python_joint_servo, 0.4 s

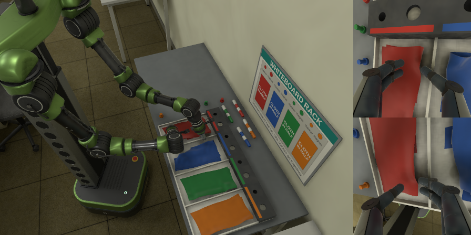R joints -9 14 81 61 -102 81, 511 -8 37, -4 36 -93, 41 -84 -34, 30, tips 0 -25 145, 12 21 146, -12 22 146. L joints -20 27 68 5 -71 127, 653 67 34, 12 42 -90, 41 -85 -34, 35, tips 0 27 145, 12 -24 146, -12 -25 146. Torso joints 609. Base. Camera 705 -777 1227, -14 61 -78, 99 15 -6
right.servo_j([-0.155, 0.243, 1.414, 1.061, -1.775, 1.416])
right.gripper.move(0.030)
right.move_thumb(0.000, -0.025, 0.145)
right.move_index(0.012, 0.021, 0.146)
right.move_middle(-0.012, 0.022, 0.146)
left.servo_j([-0.349, 0.470, 1.190, 0.093, -1.238, 2.210])
left.gripper.move(0.035)
left.move_thumb(0.000, 0.027, 0.145)
left.move_index(0.012, -0.024, 0.146)
left.move_middle(-0.012, -0.025, 0.146)
torso.move(0.609)
base.move(0.000, 0.000, 0.000)

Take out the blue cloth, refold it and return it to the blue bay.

right.servo_j([-0.151, 0.246, 1.487, 1.077, -1.816, 1.482])
right.gripper.move(0.043)
right.move_thumb(0.000, -0.030, 0.145)
right.move_index(0.012, 0.029, 0.147)
right.move_middle(-0.012, 0.030, 0.146)
left.servo_j([-0.352, 0.479, 1.264, 0.089, -1.322, 2.221])
left.gripper.move(0.042)
left.move_thumb(0.000, 0.030, 0.145)
left.move_index(0.012, -0.029, 0.147)
left.move_middle(-0.012, -0.029, 0.146)
